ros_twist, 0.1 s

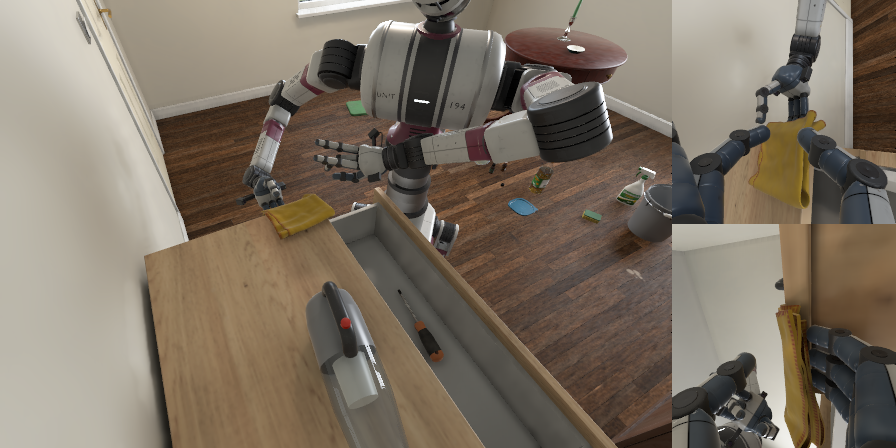R 357 -319 178, 67 68 29, 20 21 -96, 46, tips 0 -36 145, 23 29 147, 0 28 147, -23 28 147. L 272 -185 262, 8 -90 -42, -41 36 -84, 25, tips 0 22 145, 23 -101 131, 0 -20 147, -23 -101 131. Camera 962 45 826, -65 -21 -73, -31 95 0

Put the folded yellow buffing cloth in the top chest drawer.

right_twist: {linear: {x: -0.005, y: 0.000, z: 0.020}, angular: {x: 0.00, y: 0.00, z: 0.00}}
right_gripper: {position: 0.029}
right_thumb: {thumb_x: 0.000, thumb_y: 0.013, thumb_z: 0.000}
right_index: {index_x: 0.000, index_y: -0.015, index_z: 0.000}
right_middle: {middle_x: 0.000, middle_y: -0.015, middle_z: 0.000}
right_ring: {ring_x: 0.000, ring_y: -0.015, ring_z: 0.000}
left_twist: {linear: {x: 0.000, y: 0.000, z: 0.000}, angular: {x: 0.00, y: 0.00, z: 0.00}}
left_gripper: {position: 0.025}
left_thumb: {thumb_x: 0.000, thumb_y: 0.000, thumb_z: 0.000}
left_index: {index_x: 0.000, index_y: 0.000, index_z: 0.000}
left_middle: {middle_x: 0.000, middle_y: 0.000, middle_z: 0.000}
left_ring: {ring_x: 0.000, ring_y: 0.000, ring_z: 0.000}
